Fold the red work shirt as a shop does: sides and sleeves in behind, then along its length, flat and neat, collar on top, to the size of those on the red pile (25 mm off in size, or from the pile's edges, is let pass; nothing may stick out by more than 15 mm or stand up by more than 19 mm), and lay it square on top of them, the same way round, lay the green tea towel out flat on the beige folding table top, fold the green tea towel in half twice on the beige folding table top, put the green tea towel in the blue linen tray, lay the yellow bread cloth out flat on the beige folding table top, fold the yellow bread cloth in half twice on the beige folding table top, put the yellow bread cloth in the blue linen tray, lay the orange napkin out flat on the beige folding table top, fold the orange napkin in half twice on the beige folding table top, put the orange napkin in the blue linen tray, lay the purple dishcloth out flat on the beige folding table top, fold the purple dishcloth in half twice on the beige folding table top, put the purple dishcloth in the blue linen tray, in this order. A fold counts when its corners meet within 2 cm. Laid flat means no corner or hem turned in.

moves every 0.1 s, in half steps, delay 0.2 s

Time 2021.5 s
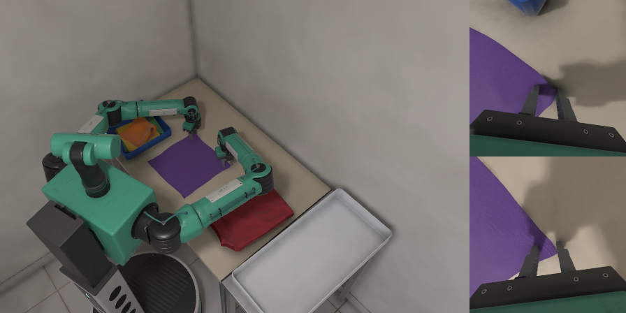C552 R488883538498600500596502526032e521795457 L443883584499600498542502591031e356812558

R493514495500500500496 L495516493498500500497
R491516495 L495516491
R493514495
hold
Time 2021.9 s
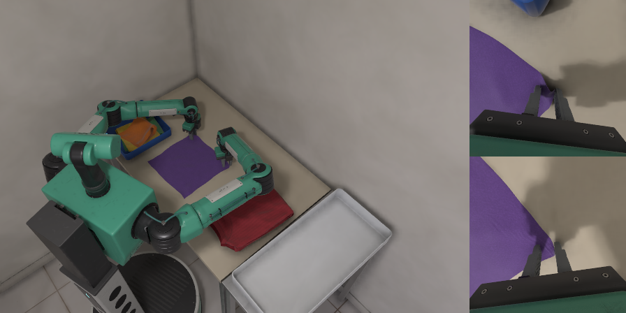C552 R487883538498600500596502526024e521795457 L442883584499600497542503591024e355812558

L495516495
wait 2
R497514496498500500500
L495516495500500502500
R495516495496500501496 L495516495498500502496
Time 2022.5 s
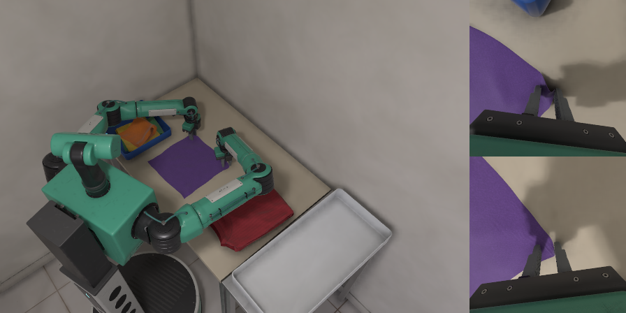C552 R487883538498600500596502526024e521795457 L442883583499600497542503591024e355812558

L495516493
R495514495498500500496 L495516491498500502492
R493514495500500502500 L495516491
R493516495500500502496 L495516493498500502497
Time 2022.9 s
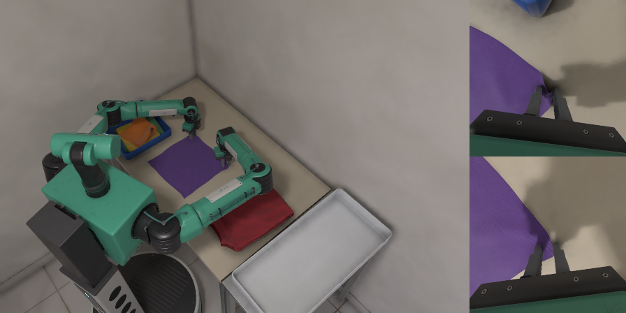C552 R486883538497600499596503526020e520796457 L442883583499600497542504591021e355812558

R493516495498500502500 L495516491
R493516495498500502497 L495516491496500501495
R493514495498500502500 L492516489
R493514493499500504497 L493514491494502503495
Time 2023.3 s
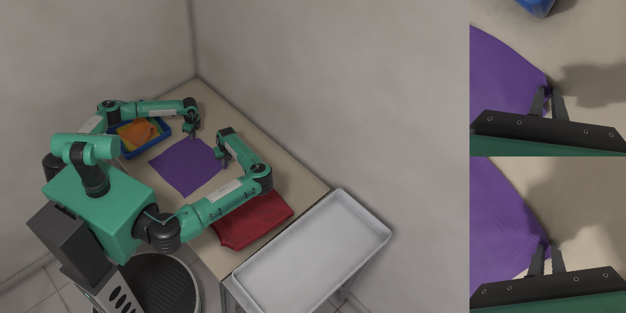C552 R485883537496600499596505526012e520796457 L442883582498600496542504591014e355812558

R491516493497500505500 L492516489495502505500
R493516493497500505500 L495516491493500505494
R493514493497500506500 L495516491493500505500
L495516493494500503500
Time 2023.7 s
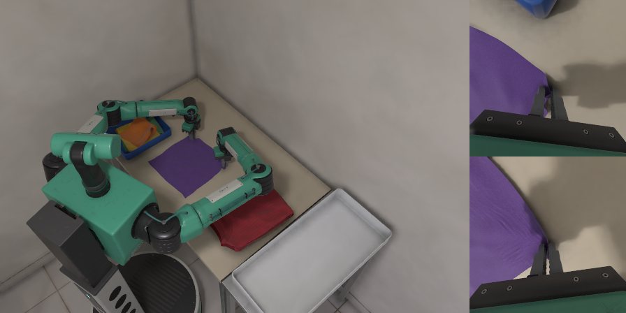C552 R485883537493600498596507526006e520796457 L441883582497600494542507590011e355813558

R493516493
R493516493498500502495
hold
hold
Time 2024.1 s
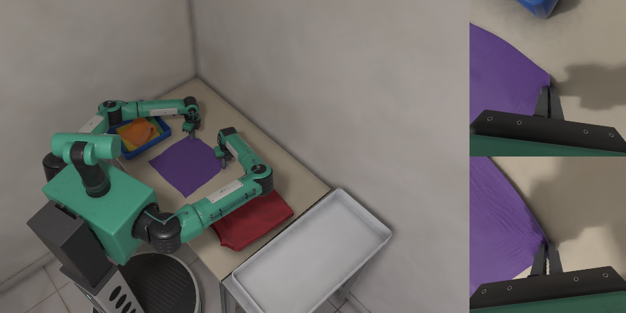C552 R485883537491600498596509526005e521797457 L441883581496600491542510590003e356813557

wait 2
R493512495 L495512493
R495508495 L495508493
R495504495 L495504495
R495502495 L495502495
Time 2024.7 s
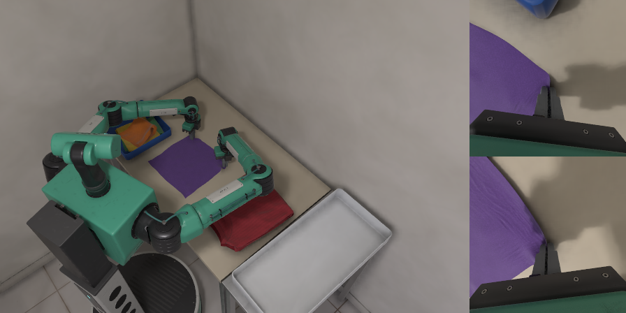C552 R485883537491600497596509526001e521797456 L441883581496600491542510590003e356813558

hold
R495500495 L495500495
hold
hold
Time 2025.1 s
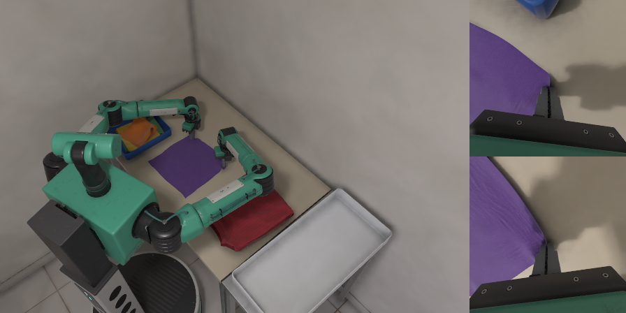C552 R484883537490599497596510526001e521797456 L441883581495599490542511590002e356813558

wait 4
R500496498500498500500 L498496498
R500492498500496498500 L498492498502502500500
R498486498501494496500 L498484498504506497500
R495480497503492494500 L497478496505508495500
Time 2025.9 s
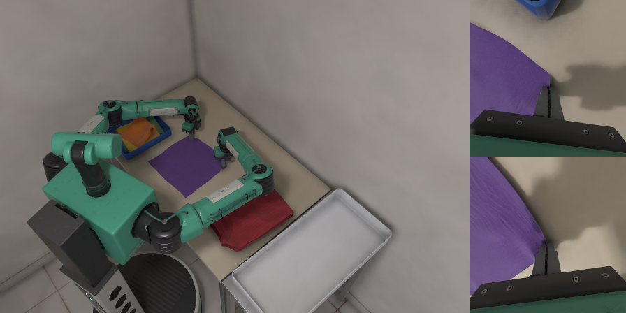C552 R484882537491599497596510527001e521796456 L441882581495599491542511590002e355812558

R497472496503490492500 L497472494507510495500
R500470498503490492500 L497470496507510495500
R498472498503490494500 L496472499508508497500
R497476496503492494500 L498476498508508497500
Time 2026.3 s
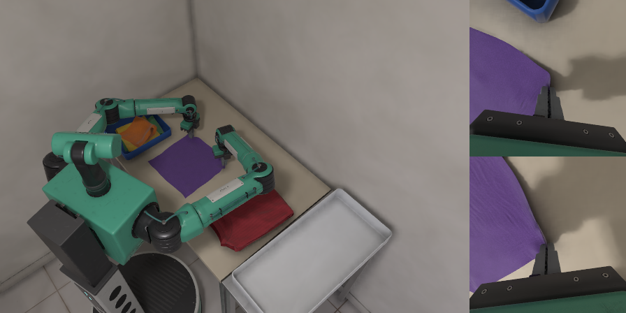C552 R484877537496600498594504533001e521793456 L440877580498600496549505587002e352810559

R498482498501494494500 L497482496506506497500
R498488498501496496500 L497488496502504498500
hold
L500496498
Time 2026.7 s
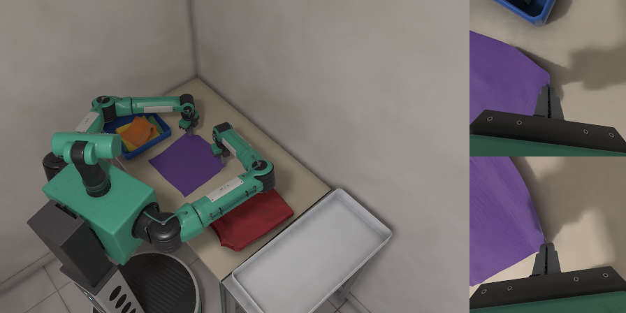C552 R484874536500600499593500538001e521790456 L440874580500600499552501585002e350808560

hold
hold
L500498498502500500500
hold
R499498496
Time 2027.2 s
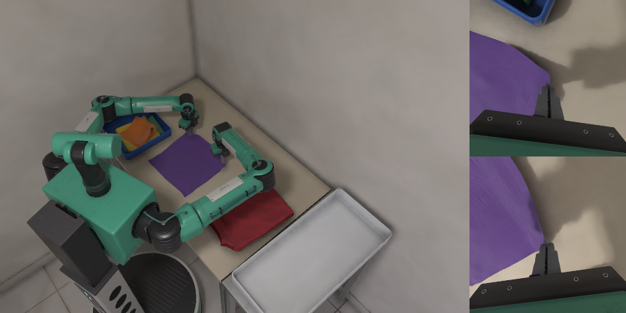C552 R484874536500600500593500538001e521790456 L440873580500600499553501585002e350808560

hold
hold
R498496498
hold
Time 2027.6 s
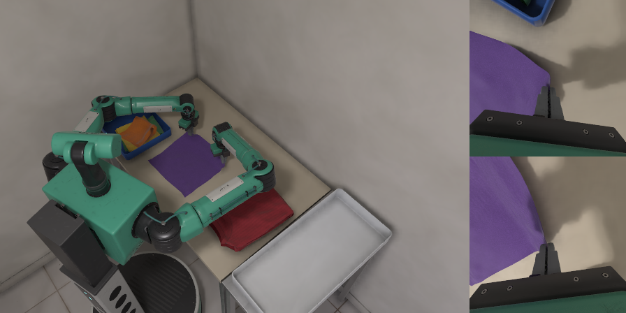C552 R484874536500600500593500538001e521790456 L440873580500600500553500585002e350808560

R498498498
hold
R497498496500498500500 L498498498
R495496495502496500500 L495496495498502498500
R491492491502492502500 L491492491498504498500
R486486488505486503500 L486486488495506497500
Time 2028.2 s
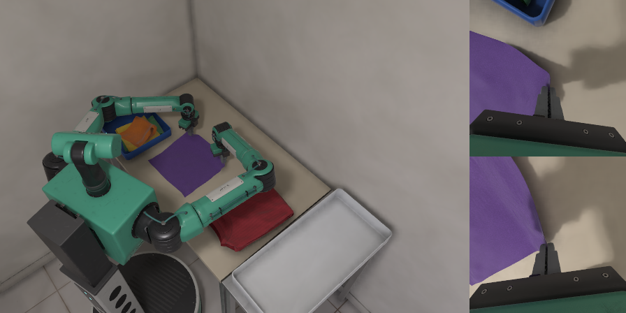C552 R483873536500600500592500539001e522790455 L440873580500600500553500585002e349808560

R481480482507480505500 L482480484493508495500
R477476479509476507500 L477476481493508493500
R473474479509476507500 L477474477493510493500
R475474477509482505500 L475474477493510493500
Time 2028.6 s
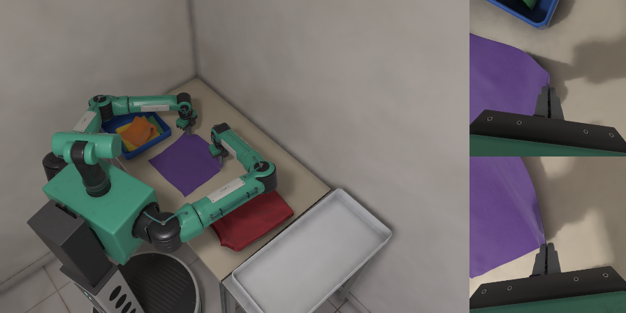C552 R480870533497600503587501549001e524788452 L437871578503600496557502582002e343807561

R475474477506486503500 L475472479493510493500
R477474477506488503500 L475472479495510495500
R477472479506490503500 L475472479495510495500
R477470479505490503500 L477472479495510495500
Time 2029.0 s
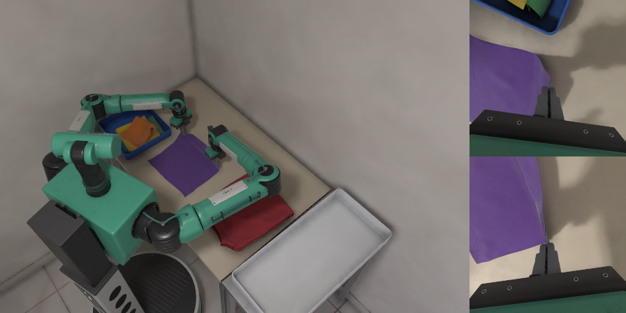C552 R475865529493599509580501559001e527787447 L432865574508599491563502578002e335806561

R477470479505490503500 L477470479495510497500
R475472479504492501500 L477470479498510498500
R475472477502492502500e501484496 L477472477500508498500
R475474477502492502500 L475474477500508498500
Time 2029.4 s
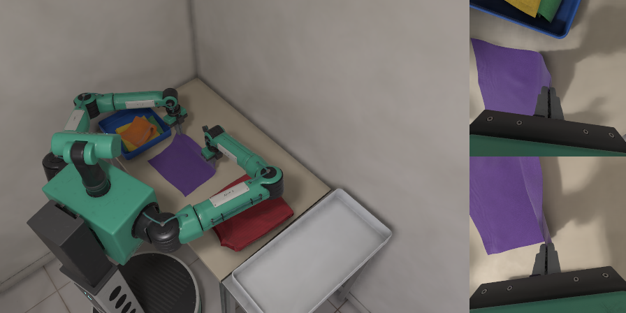C552 R471860526490599512577500564001e528785445 L428860570510599488568502574002e330805562

R475478477502492500500 L473480479500506498500
R474486475 L473486477498504498500
R472492475 L472492475
R472500475500498500500 L472500475500502500500
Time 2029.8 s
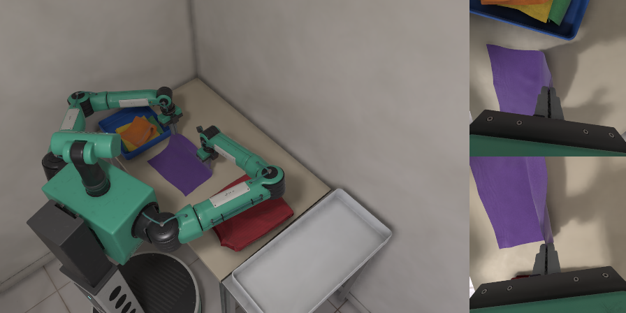C552 R465855521489599513573499569001e529781443 L422855565511599487572501570002e323802561

R472506475500496500500 L474508475500504500500
R474514475500496500500 L474514475500504500500
R475520477500496500500 L475520477502504500500
R475526479502494498500 L475524479502504500500
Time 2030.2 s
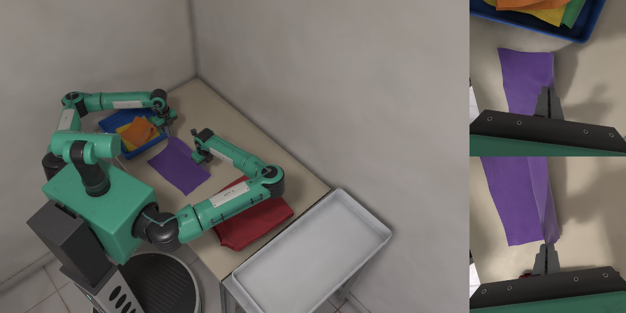C552 R459855516489599513571499570001e529782444 L417856561511598486573501568002e317803560

R477526479501494496500 L477526479502506498500
R477526479503494494500e492506515 L477526479506506497500
R477526479503494494500 L477526479508506497500
R477526479503494494500 L477526479507506495500
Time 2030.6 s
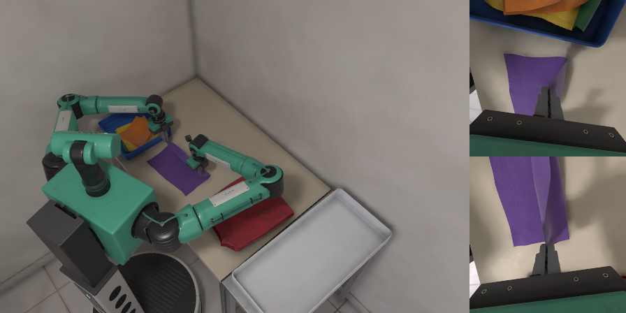C552 R455860512490599513569497572001e528784445 L412860557511599487575500566002e313805559

R479526481503496492500 L479524481507504495500
R479524483503496492500 L481522482506504497500
R486518486501496494500 L486518486506504497500
R490510489 L488510489
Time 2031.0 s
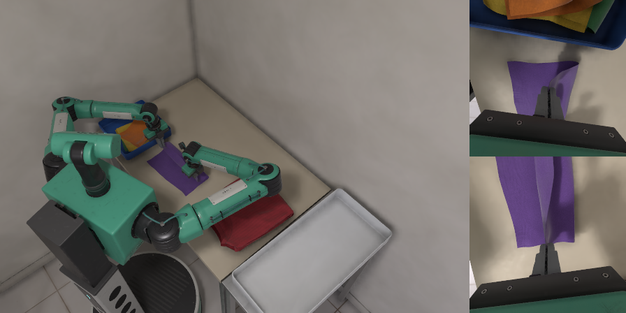C552 R450866508495599515566492575001e526785449 L407866553514599492578494563002e307807557

R495504493502498498500 L495504493
hold
R500500498
L500498498
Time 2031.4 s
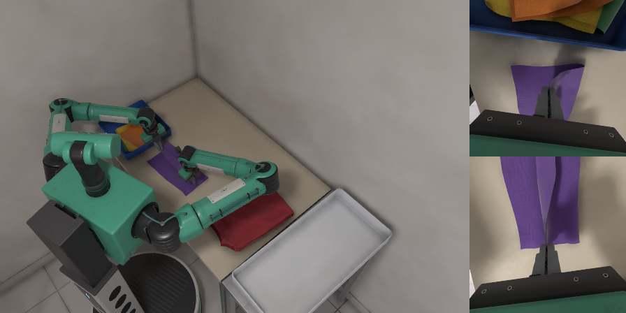C552 R448869506498599516564489576001e525787451 L405869551515599494579491561002e304808556

hold
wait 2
R499500496 L498500498502500498500
R499502496502498498500 L495502497504500497500
R497506494503496494500 L493506493505500495500
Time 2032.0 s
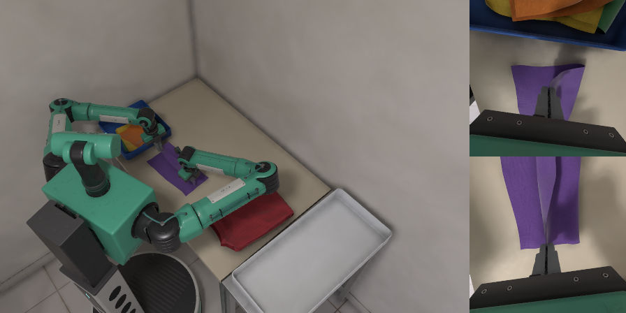C552 R448869506498599516564489576001e524787451 L405869551515599494579491561002e304809556

R493508493505496491500 L490508489507500495500
R491510491507496489500 L486510488507500493500
R490512489507494489500 L486512488509500491500
R490514489507492489500e483500523 L484514488509498491500
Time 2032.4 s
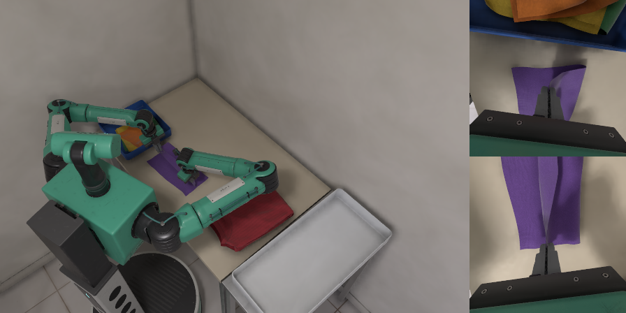C552 R447871506502598518562484577001e523787454 L403871550519598498578486561002e300809555

R492514489508494487500 L486514486509498491500
R490514489508496487500 L486512488511498490500
R490516487506498487500 L486514488511500492500
R490514487506500487500 L486514490513500492500
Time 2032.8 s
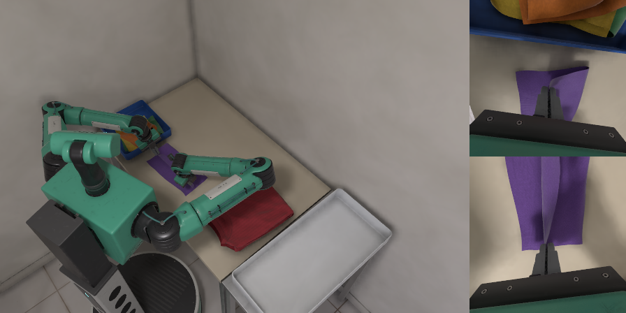C552 R445873504509597523557476579001e520787457 L401873548525597504577478560002e295810552

R490514487506500487500 L486516488511500490500
R488512487507500489500 L488514487511498492500
R488510489507500491500 L488510489509498495500
R493508491505500493500 L495506491507500495500
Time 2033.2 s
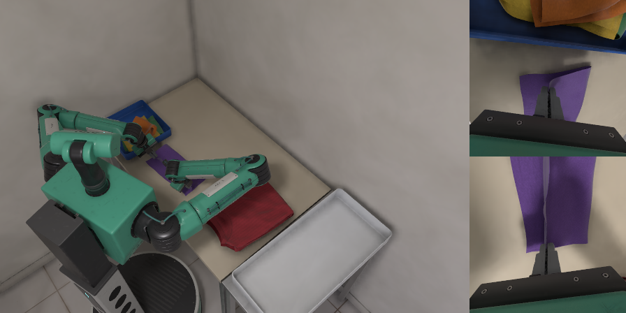C552 R443877502517595527554468578001e516790463 L398877546531594512575468558002e290811549

R497504492503502494500 L497502494
L499500496
hold
hold
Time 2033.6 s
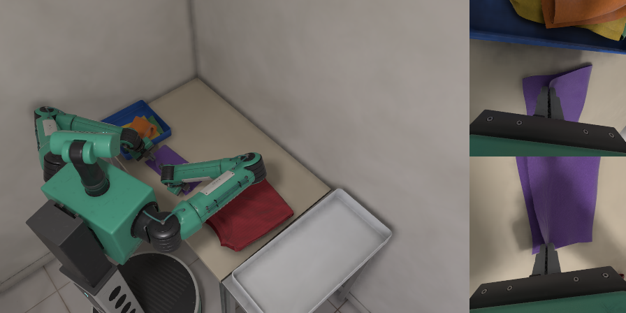C552 R441879500523592530553462576001e512792467 L396879544534593517573463557002e287812548

L500498498
hold
hold
R502500498
R504500497
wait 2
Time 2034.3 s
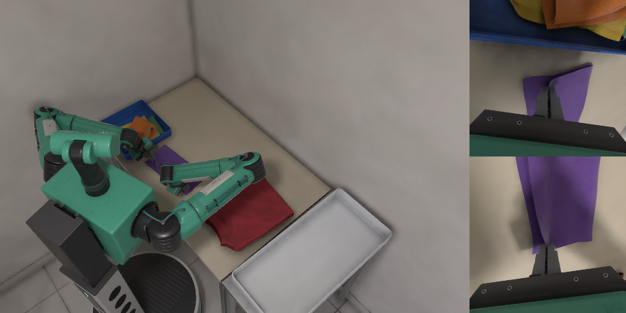C552 R441879500523592530553462576001e512792466 L396879544534593517573463557002e287812548

hold
L497500496
L495502495498500502500
L495504495497500505500
L495504495
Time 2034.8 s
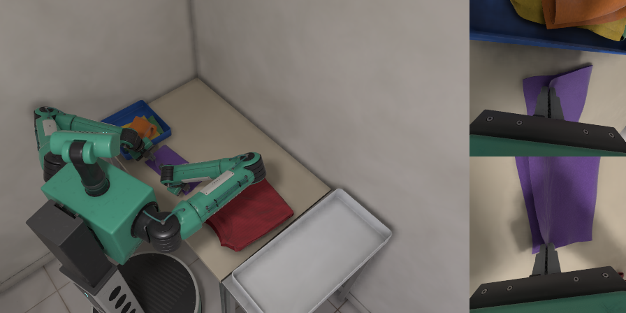C552 R442879500523592530553462576001e513792466 L396879544534593517573463557002e287812547

hold
hold
hold
hold
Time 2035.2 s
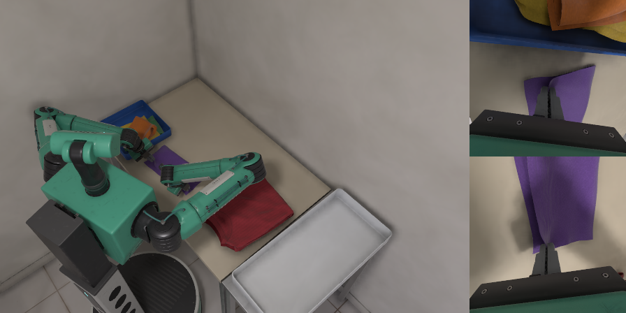C552 R442879500523592530553462576001e513792466 L395880544532594515574465558002e287813547

hold
L502498498
hold
L502498498
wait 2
R500498498500500500515 L502498498500500502514
R500498498500500500514
L500498498500500500500
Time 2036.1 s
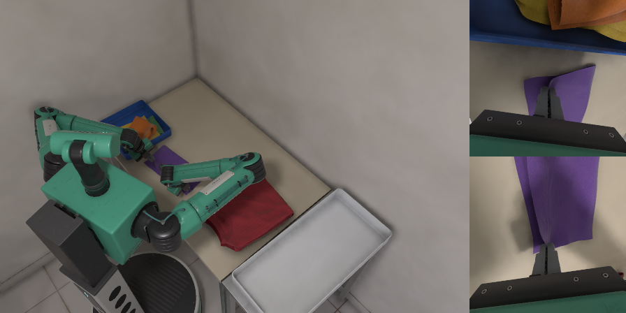C552 R442879500523592530553462576004e513792466 L395880544532594515574465558002e287813548

hold
hold
hold
hold
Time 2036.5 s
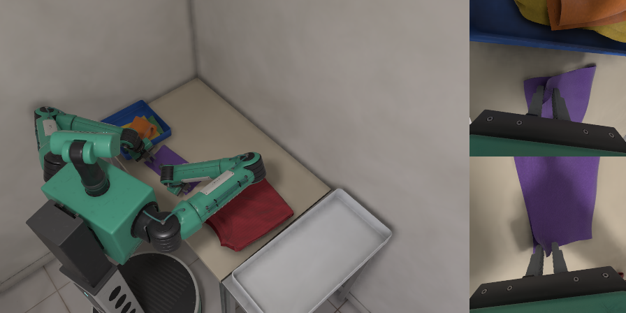C552 R442879500523592530553462576015e513792466 L395880544532594515574466558016e287813548

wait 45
R499500496498500500500 L499498496500500502500
R499500494496500501500 L497500496499498506500
R497502490490502501500 L493500495500498512500
R494504489486504502500 L489500491498498518500
R490504485484504504500 L486500488495496521500
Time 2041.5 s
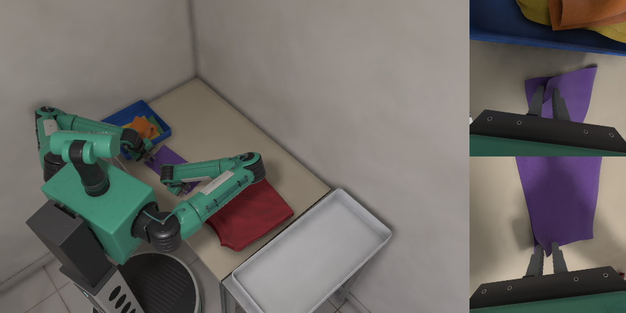C552 R441879500523594527553465577015e512792467 L394880544527595515575469559016e289813549

R490504483483502508500 L484498488493494521500
R489502481485500512500 L484496488491494519500
R490498483488500514505 L484494488488496518504
R490494483486504516500 L486492490488494514500
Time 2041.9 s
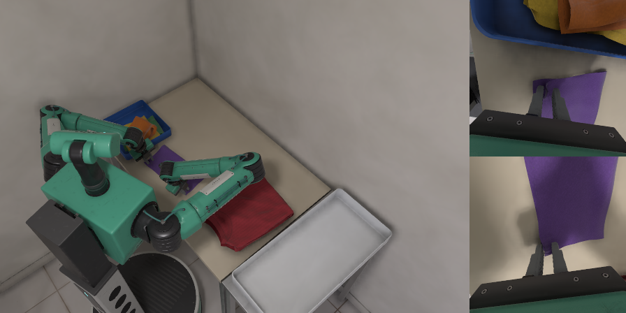C552 R439880497518597516556477580015e513793466 L391880542513599511576483562016e293813551

R492488487484506518500 L489488491487492512500
R495484491485508520500 L493486493489490512500
R495482493487510520506 L497482494491490511506
R497482494490510514500 L501480496495492507500
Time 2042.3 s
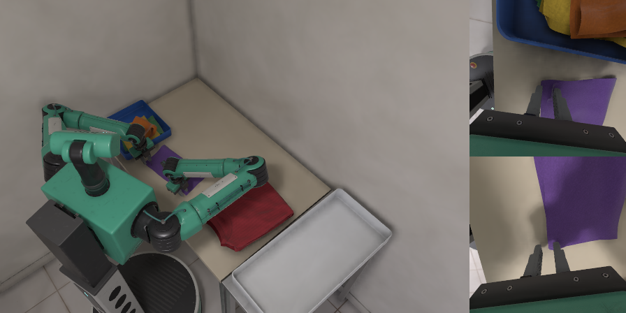C552 R437878495506600505561493579020e517794462 L388879540503600502574496567020e296812552

R498480498495508507507 L502478498498494502507
R498478502498508502500 L502478500
R499478504500506500505 L504480499500496500505
R498480502500506500500 L506482499
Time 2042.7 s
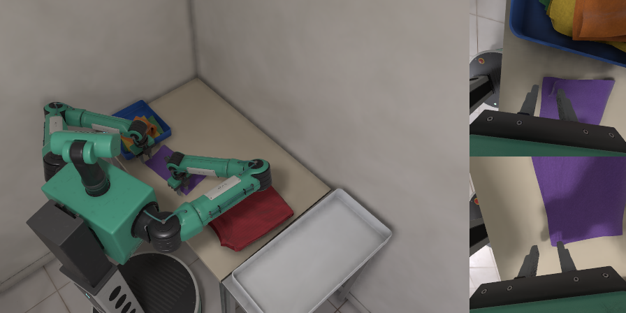C552 R437874495500600500566500575033e519793459 L389875540500600500571500571033e297810553

R500484500 L506486499
R500488500500504500500 L506490499500498500500
R500492500 L504492499
Re498492502
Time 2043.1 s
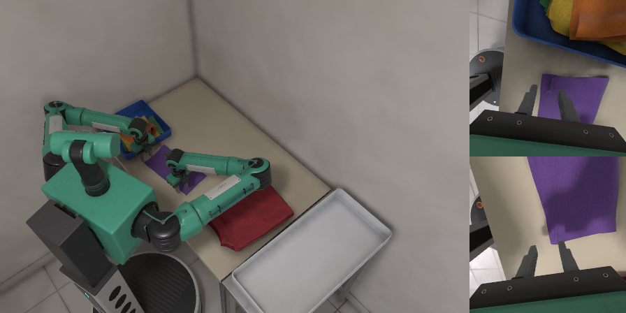C552 R437871495500600499568501573038e519792459 L390872540500600500570500572038e298810554

R500498498500500500504 L500496498500500500505
hold
R502500498500500500497
L502498498500500502497
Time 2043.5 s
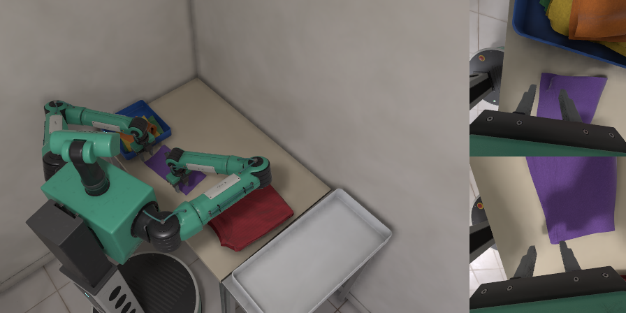C552 R436871496500600499569501572042e518790460 L390871540500600500569500572043e298809554

hold
hold
hold
R500498500502504500500
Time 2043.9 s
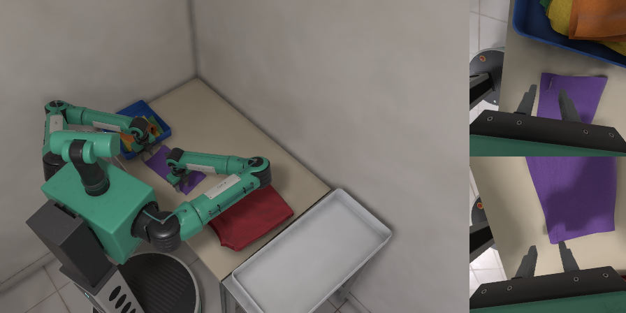C552 R437871496500600499569501572039e518790460 L390871540499600499569501572040e299809554

R500500502502508500504 L500500498
R503500506500516500500 L500502498
R504500512500524500505 L500502500500502500495
R504500516500530500500 L500504500
R504500518500534500504 L500504500500502500497
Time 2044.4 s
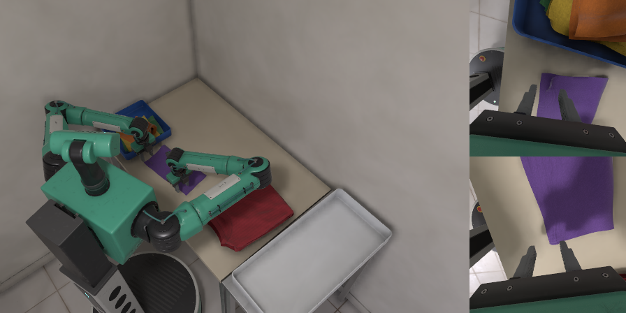C552 R437871496500600500573500568043e518791460 L390872540499600500569501572040e299809554

R504498518500538500500 L500504500502502500500
R505498520500538500505 L500504498502502500500
R504500518500538500500 L500506498500502500500
R505502520502538500504 L500506498500502500496
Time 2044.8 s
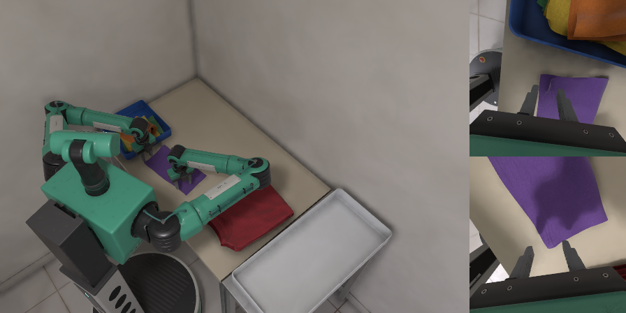C552 R438871501500600499588500548052e518792460 L390873541500600500570500571034e299810554

R505502520502536500500 L500506498500502500500
R505502520500538500503e495502507 L502506498500504500500
R502504518500538500500 L502506498
R502506518500538500503 L500504498500502500496
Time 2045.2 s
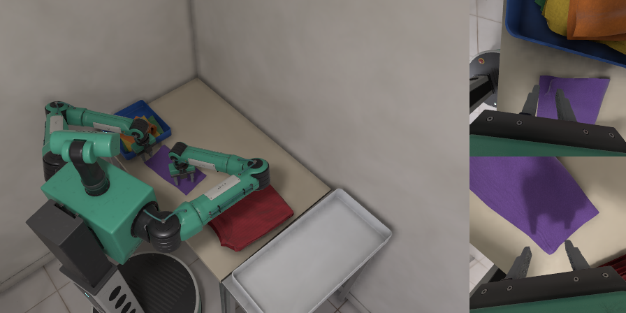C552 R439872506500600500598500519064e517794461 L390875541500600500571500570030e299811554

R503506520500538500500 L500504498500504500500
R502508518500538500503 L500506498
R502508518502536500500 L502506500500502500500
R502508518502536500503 L502506500500502500497
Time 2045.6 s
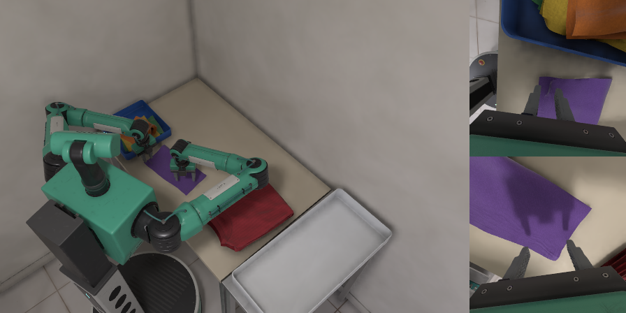C552 R439873510500600499600500491070e516796462 L390876541500600500573501568026e299812554

R503510520500538500500 L502506500500504500507e504496501
R500512518500538500500 L500508498
R500514518500538500500 L500508500502502500500
R500516516500536500500 L500510498502504500500
